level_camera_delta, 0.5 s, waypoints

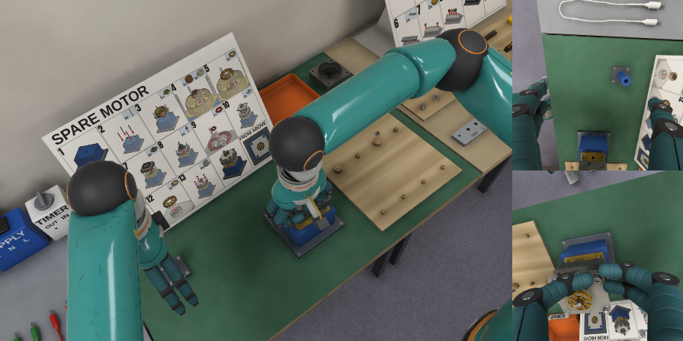R 10 650 346, 2 99 11, -90 6 -44, 7, tips 0 -13 129, 12 9 129, -12 14 132. L -217 607 237, 0 100 0, -57 1 82, 126, tips 0 76 146, 12 -74 147, -12 -74 147. Base. Camera 778, -9 82 56, 99 11 0

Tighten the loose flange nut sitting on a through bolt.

R502500502498428492493t500504500i500498501m500494499 L500500500500500500499t500500500i500500500m500500500
